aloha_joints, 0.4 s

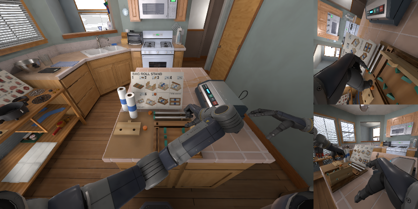R joints 74 71 -51 32 122 -110 -51, 429 -500 1123, -2 77 -64, 84 36 41, 96, tips 15 -12 123, 20 103 125, 4 106 125, -13 106 122, -29 104 102. L joints -52 60 -16 62 -36 -107 24, 473 -162 1107, 17 46 -87, -97 22 -7, 26, tips 15 -18 124, 15 -75 125, 6 -44 74, -10 -40 66, -21 -39 59. Torso joints 664. Base. Head 0 41. Camera 117 -5 1533, 75 0 -66, 0 -100 0
[-0.900, 1.055, -0.280, 1.086, -0.627, -1.865, 0.421, 0.27, 0.015, -0.018, 0.124, 0.015, -0.075, 0.125, 0.006, -0.044, 0.074, -0.010, -0.040, 0.066, -0.021, -0.039, 0.059, 1.296, 1.245, -0.886, 0.554, 2.123, -1.914, -0.888, 1.00, 0.015, -0.012, 0.123, 0.020, 0.103, 0.125, 0.004, 0.106, 0.125, -0.013, 0.106, 0.122, -0.029, 0.104, 0.102, 0.664, 0.000, 0.000, 0.000, 0.001, 0.721]

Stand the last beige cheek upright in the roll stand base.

[-0.627, 0.768, -0.269, 1.597, -0.427, -1.711, -0.066, 0.27, 0.015, -0.019, 0.124, 0.016, -0.075, 0.125, 0.006, -0.044, 0.074, -0.010, -0.040, 0.067, -0.021, -0.039, 0.060, 1.296, 1.246, -0.886, 0.550, 2.123, -1.916, -0.890, 1.00, 0.015, -0.012, 0.123, 0.021, 0.106, 0.124, 0.004, 0.107, 0.125, -0.013, 0.106, 0.122, -0.028, 0.104, 0.102, 0.664, 0.000, 0.000, 0.000, 0.001, 0.720]
